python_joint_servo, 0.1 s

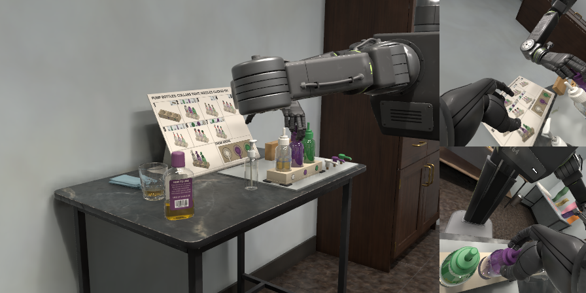R joints 96 29 -106 90 133 -76 -93, 439 -57 141, 0 -1 -100, -80 60 -1, 35, tips 12 15 105, 20 62 105, 6 63 105, -9 34 55, -18 33 50. L joints 76 77 -90 134 10 -16 71, 475 141 222, 48 -43 -77, -57 52 -64, 25, tips 6 -21 104, 17 -79 105, 5 -37 53, -9 -36 47, -18 -35 42. Torso joints 652. Base. Camera -310 1153 397, 65 -73 -20, -75 -66 -1
right.servo_j([1.671, 0.506, -1.848, 1.566, 2.318, -1.324, -1.622])
right.gripper.move(0.035)
right.move_thumb(0.012, 0.015, 0.105)
right.move_index(0.020, 0.062, 0.105)
right.move_middle(0.006, 0.063, 0.105)
right.move_ring(-0.009, 0.034, 0.055)
right.move_little(-0.018, 0.033, 0.050)
left.servo_j([1.331, 1.348, -1.569, 2.343, 0.170, -0.286, 1.242])
left.gripper.move(0.025)
left.move_thumb(0.006, -0.021, 0.104)
left.move_index(0.017, -0.079, 0.105)
left.move_middle(0.005, -0.037, 0.053)
left.move_ring(-0.009, -0.036, 0.047)
left.move_little(-0.018, -0.035, 0.042)
torso.move(0.652)
base.move(0.000, 0.000, 0.000)

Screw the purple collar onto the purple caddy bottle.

right.servo_j([1.668, 0.505, -1.849, 1.563, 2.316, -1.323, -1.624])
right.gripper.move(0.026)
right.move_thumb(0.012, 0.016, 0.105)
right.move_index(0.020, 0.060, 0.105)
right.move_middle(0.006, 0.061, 0.105)
right.move_ring(-0.008, 0.034, 0.055)
right.move_little(-0.017, 0.033, 0.050)
left.servo_j([1.330, 1.348, -1.568, 2.342, 0.169, -0.285, 1.244])
left.move_index(0.017, -0.078, 0.105)
left.move_ring(-0.009, -0.035, 0.047)
